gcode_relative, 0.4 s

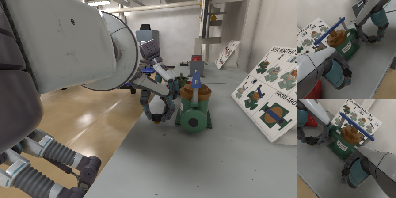R 561 -52 49, 0 0 -100, 100 2 0, 30, tips 22 33 153, 31 83 155, 6 83 154. L 604 142 48, 0 0 -100, -79 61 0, 29, tips 20 -33 153, 31 -83 155, 6 -82 154. Camera 574 -556 323, -8 92 -38, 100 7 -4

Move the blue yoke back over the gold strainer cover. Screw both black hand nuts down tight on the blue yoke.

T1 G91 G1 X21.3 Y-0.3 Z68.5 A0.2 B0.2 C12.0 S14.7
T1 M100 (thumb) 0.1 5.8 -3.0
T1 M100 (index) -0.1 -4.0 -2.5
T1 M100 (middle) 0.8 -1.7 -1.6
T2 G91 G1 X19.8 Y-6.8 Z68.2 A-0.2 B0.0 C10.8 S13.7
T2 M100 (thumb) 1.1 -0.2 0.0
